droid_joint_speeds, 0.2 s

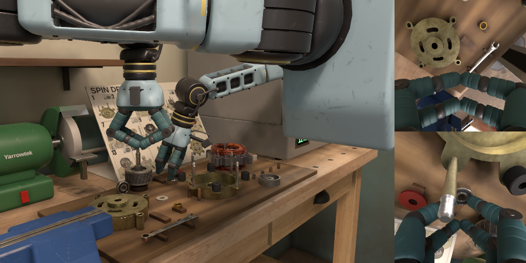R joints 82 25 -100 90 -110 62 131, 534 -32 49, 28 16 -95, -50 87 0, 13, tips 18 -12 131, 19 17 131, -19 6 130, -19 -7 130. L joints 95 56 -93 127 -87 89 -71, 377 169 164, 0 0 -100, -78 -62 0, 0, tips 19 7 108, 19 -7 109, -19 -6 109, -19 7 109. Torso joints 766. Base. Camera -135 573 318, 67 -72 -18, -74 -68 0

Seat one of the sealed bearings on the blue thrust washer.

[0.13, 0.06, 0.08, 0.14, 0.10, 0.15, 0.01, 1.00, 0.000, 0.000, 0.000, 0.000, 0.000, 0.000, 0.000, 0.000, 0.000, 0.000, 0.000, 0.000, 0.00, 0.00, 0.00, 0.00, 0.00, 0.00, 0.00, 1.00, 0.000, 0.000, 0.000, 0.000, 0.000, 0.000, 0.000, 0.000, 0.000, 0.000, 0.000, 0.000, 0.000, 0.000, 0.000, 0.00]
